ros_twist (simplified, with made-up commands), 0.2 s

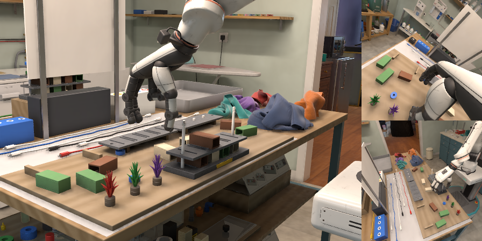R 573 236 1004, 0 -1 -100, 100 -4 0, 90, tips 21 11 176, 34 122 178, 9 122 178, -14 57 94, -30 55 85. Base. Camera -74 975 1233, 59 -78 -23, -79 -61 3

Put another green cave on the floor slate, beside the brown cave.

twist: {linear: {x: 0.073, y: 0.212, z: -0.096}, angular: {x: -0.01, y: 0.02, z: -0.05}}
gripper: {position: 0.090}
thumb: {thumb_x: 0.000, thumb_y: 0.000, thumb_z: 0.000}
index: {index_x: 0.000, index_y: 0.000, index_z: 0.000}
middle: {middle_x: 0.000, middle_y: 0.000, middle_z: 0.000}
ring: {ring_x: 0.000, ring_y: 0.000, ring_z: 0.000}
little: {little_x: 0.000, little_y: 0.000, little_z: 0.000}
cmd_vel: {linear: {x: 0.000, y: 0.000}, angular: {z: 0.00}}
